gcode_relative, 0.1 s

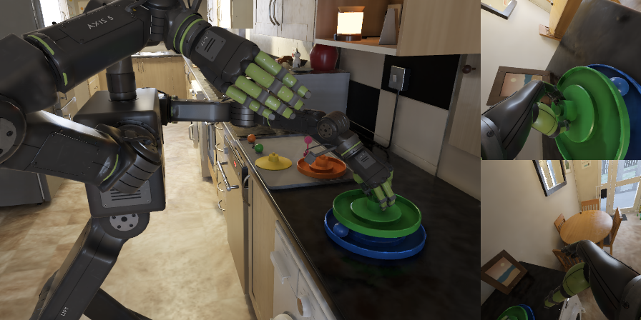R 294 -379 432, 79 6 -61, 8 -100 0, 96, tips 15 -12 123, 21 106 124, 4 106 125, -13 107 122, -28 104 102. L 629 -161 92, 45 7 -89, -20 98 -3, 36, tips 15 -20 124, 24 -72 125, 7 -70 125, -10 -43 56, -22 -42 51. Base. Camera 128 -881 528, 18 91 -37, 98 -20 -1

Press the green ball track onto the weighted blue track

T2 G91 G1 X-0.1 Y0.0 Z-1.9 A0.0 B0.0 C0.0 S20.6
